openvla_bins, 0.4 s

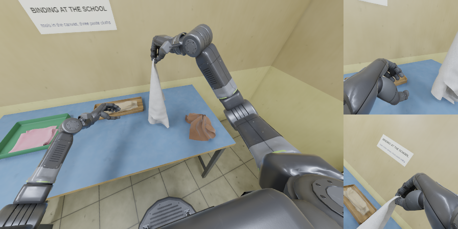R -74 -245 518, -43 31 85, -54 -84 3, 0, tips 14 39 125, 21 53 126, 4 52 127, -12 47 121, -27 49 110. L -309 -8 671, 65 19 74, 17 91 -39, 36, tips 15 -21 125, 21 -72 125, 4 -72 125, -13 -73 122, -28 -75 109. Base. Camera 674, 0 -69 -73

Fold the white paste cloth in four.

128 128 128 128 128 128 0 128 128 128 128 128 128 128 128 128 128 128 128 128 128 128 128 128 128 128 128 128 96 128 128 128 128 128 128 128 128 128 128 128 128 128 128 128 128 128 128
